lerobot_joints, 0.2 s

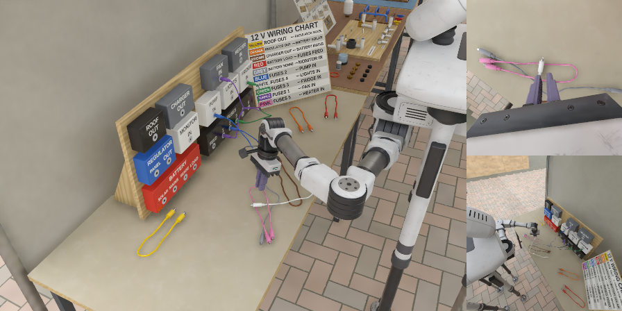R joints -89 91 89 130 100 92 83, 603 187 87, 12 18 -98, 83 -56 0, 10. Torso joints 664. Base. Camera 145 1166 1051, 39 -69 -61, -88 -46 -4
{"j1.pos": -88.6, "j2.pos": 91.4, "j3.pos": 88.8, "j4.pos": 130.0, "j5.pos": 100.3, "j6.pos": 91.7, "j7.pos": 82.6, "grip.pos": 9, "t1.pos": 663.8, "forward.pos": 0.0, "left.pos": 0.0, "turn_left.pos": 0.0}

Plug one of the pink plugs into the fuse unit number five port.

{"j1.pos": -89.7, "j2.pos": 91.4, "j3.pos": 89.9, "j4.pos": 130.0, "j5.pos": 101.1, "j6.pos": 92.8, "j7.pos": 75.2, "grip.pos": 9, "t1.pos": 663.8, "forward.pos": 0.0, "left.pos": 0.0, "turn_left.pos": 0.0}
